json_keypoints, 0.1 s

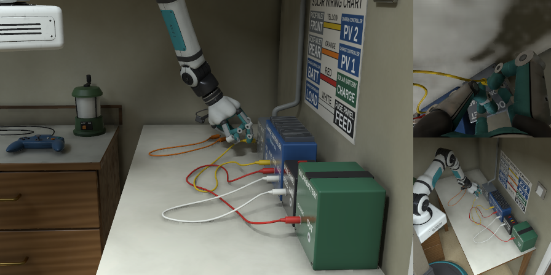R 715 122 47, 51 -26 -82, 73 -36 57, 26, tips 0 28 100, 26 -8 108, 12 13 146, -12 13 146, -25 -8 109. Base. Camera -28 -1052 456, 45 85 -28, 89 -46 0
{"arm": {"points": [653.5, 153.6, 144.8, 697.8, 130.3, 33.3, 731.6, 113.5, 59.7], "thumb": [0.0, 28.0, 100.4], "index": [25.6, -8.1, 108.0], "middle": [12.0, 12.9, 146.2], "ring": [-11.6, 13.1, 145.9], "little": [-25.4, -8.5, 108.7]}, "base": [0.0, 0.0, 0.000]}

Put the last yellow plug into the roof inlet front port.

{"arm": {"points": [660.9, 150.6, 146.3, 712.1, 124.6, 39.9, 733.1, 114.1, 56.5], "thumb": [0.0, 28.0, 100.3], "index": [25.7, -8.1, 107.9], "middle": [1.0, 10.1, 141.8], "ring": [-0.3, 11.1, 141.5], "little": [-24.7, -8.2, 108.7]}}
